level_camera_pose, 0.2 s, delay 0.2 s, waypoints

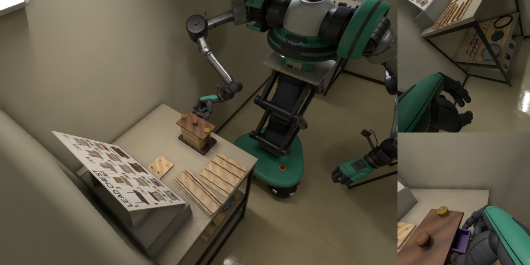R -69 770 716, -45 69 -56, -76 4 65, 30, tips 15 15 124, 15 78 125, 6 42 71, -10 40 62, -22 40 56. L 510 881 424, 0 100 0, 98 0 18, 13, tips 15 -33 124, 24 -61 125, 7 -61 125, -10 -40 66, -21 -39 60. Base. Camera 1672, -7 78 63, 100 9 0
R483692429455569444424504565030t500500500i500500500m500500500r500500500l500500500 L628720356500600500598500518013t500500500i500500500m500500500r500500500l500500500 B500500500

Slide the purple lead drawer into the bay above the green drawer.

R483692429456569443424504565030i499500500m500501503r500500502l501499502 L628720356500600500599500517014i501499500 B499500500
